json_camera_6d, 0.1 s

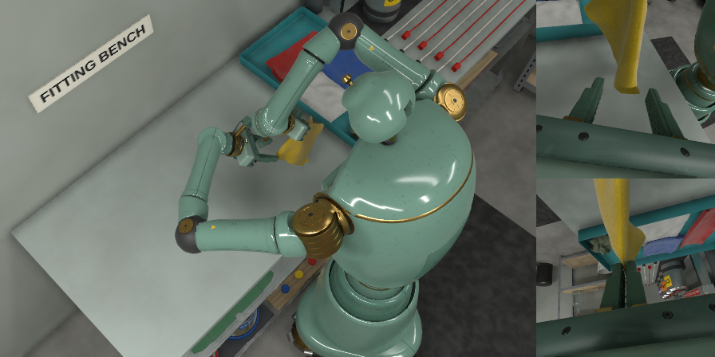R 99 -158 1625, 45 -5 89, -72 -61 33, 4. L 8 -85 1675, 78 7 62, 29 83 -47, 54. Base. Camera 2330, 1 -49 -87
{"right": {"position": [0.099, -0.158, 1.625], "rotation": [-0.523, 0.792, 0.315, -0.722, -0.608, 0.331], "gripper": 0.004}, "left": {"position": [0.008, -0.085, 1.675], "rotation": [0.549, -0.552, -0.627, 0.295, 0.830, -0.473], "gripper": 0.054}, "base": [0.000, 0.000, 0.000]}

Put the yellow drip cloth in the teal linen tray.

{"right": {"position": [0.099, -0.157, 1.625], "rotation": [-0.523, 0.792, 0.315, -0.722, -0.608, 0.331], "gripper": 0.007}, "left": {"position": [0.010, -0.080, 1.671], "rotation": [0.551, -0.587, -0.593, 0.370, 0.809, -0.457], "gripper": 0.054}, "base": [0.000, 0.000, 0.000]}
